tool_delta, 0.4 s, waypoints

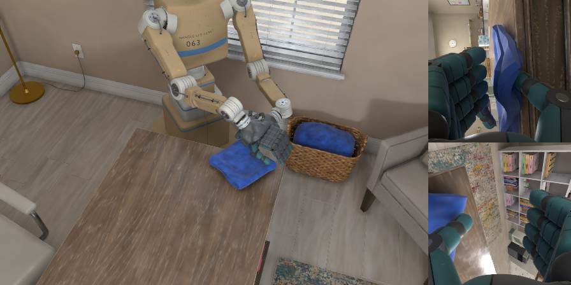R 248 1255 1088, 68 61 -40, 54 -79 -29, 87, tips 0 -58 180, 43 54 184, 14 54 184, -14 54 184, -43 54 184. L 148 1328 1223, -68 14 -72, 10 99 10, 39, tips 0 34 180, 43 -31 183, 14 -31 183, -14 -31 183, -43 -31 183. Camera 2145, 0 73 68, 100 0 0

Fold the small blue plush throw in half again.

R499491507500500500501t500500500i500500500m500500500r500500500l500500500 L500500500500500500501t500500500i500500500m500500500r500500500l500500500
